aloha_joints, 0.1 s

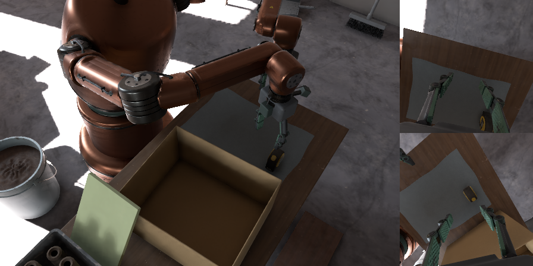R joints 126 43 -84 81 109 -90 -6, 762 -30 170, 0 1 -100, 94 -33 -1, 80. L joints 109 71 -72 117 102 -90 -21, 659 195 114, 0 0 -100, 100 -1 0, 76. Torso joints 84. Camera 978 -691 1052, -35 48 -80, 80 60 1
[1.896, 1.244, -1.255, 2.038, 1.786, -1.575, -0.359, 0.55, 2.195, 0.751, -1.461, 1.417, 1.911, -1.562, -0.103, 0.58, 0.084]

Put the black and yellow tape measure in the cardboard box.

[1.898, 1.247, -1.253, 2.042, 1.787, -1.575, -0.363, 0.55, 2.155, 0.641, -1.470, 1.274, 1.851, -1.540, -0.359, 0.58, 0.083]
